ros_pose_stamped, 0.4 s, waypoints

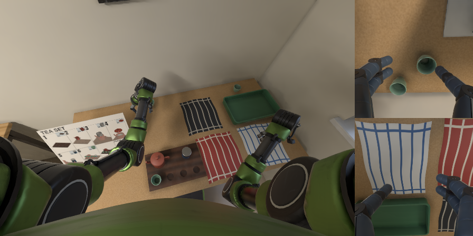R 392 -491 943, 0 0 -100, -31 95 0, 77, tips 0 -48 145, 12 47 147, -12 47 147. L 577 238 879, 0 0 -100, -16 99 0, 75, tips 0 47 146, 12 -45 147, -12 -45 147. Base. Camera 99 0 1655, 48 1 -88, 2 -100 0
right_pose: {position: {x: 0.3920, y: -0.4914, z: 0.9427}, orientation: {x: -0.155, y: 0.988, z: 0.001, w: 0.001}}
right_gripper: {position: 0.0771}
right_thumb: {thumb_x: 0.0000, thumb_y: -0.0476, thumb_z: 0.1452}
right_index: {index_x: 0.0115, index_y: 0.0467, index_z: 0.1466}
right_middle: {middle_x: -0.0115, middle_y: 0.0466, middle_z: 0.1467}
left_pose: {position: {x: 0.5771, y: 0.2382, z: 0.8792}, orientation: {x: 0.081, y: -0.997, z: 0.001, w: 0.002}}
left_gripper: {position: 0.0748}
left_thumb: {thumb_x: 0.0000, thumb_y: 0.0468, thumb_z: 0.1457}
left_index: {index_x: 0.0115, index_y: -0.0452, index_z: 0.1467}
left_middle: {middle_x: -0.0115, middle_y: -0.0451, middle_z: 0.1469}
base: {forward: 0.0000, left: 0.0000, turn_left: 0.000}

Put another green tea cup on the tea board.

right_pose: {position: {x: 0.3919, y: -0.4914, z: 0.9428}, orientation: {x: -0.155, y: 0.988, z: 0.001, w: 0.000}}
right_gripper: {position: 0.0775}
right_thumb: {thumb_x: 0.0000, thumb_y: -0.0479, thumb_z: 0.1452}
right_index: {index_x: 0.0115, index_y: 0.0466, index_z: 0.1466}
right_middle: {middle_x: -0.0115, middle_y: 0.0470, middle_z: 0.1467}
left_pose: {position: {x: 0.5985, y: 0.2804, z: 0.8217}, orientation: {x: 0.163, y: -0.987, z: 0.002, w: 0.000}}
left_gripper: {position: 0.0756}
left_thumb: {thumb_x: 0.0000, thumb_y: 0.0476, thumb_z: 0.1457}
